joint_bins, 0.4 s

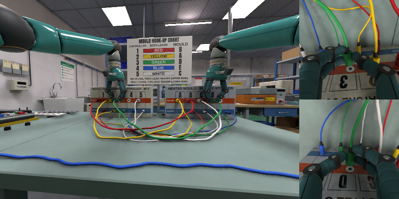R joints 114 59 -63 64 88 -99 -64, 658 -263 104, 7 0 -100, -8 100 -1, 10, tips 0 -13 145, 12 13 146, -12 16 147. L joints 116 52 -64 61 87 -98 -65, 668 204 105, 9 0 -100, 17 98 1, 10, tips 0 13 145, 12 -14 146, -12 -15 146. Torso joints 356. Base. Camera 183 6 126, 100 6 -5, 6 -100 0

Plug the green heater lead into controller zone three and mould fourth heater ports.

128 127 128 126 128 128 127 0 128 128 128 128 128 128 128 128 128 128 127 128 125 127 129 126 0 128 128 128 128 128 128 128 128 128 128 128 128 128
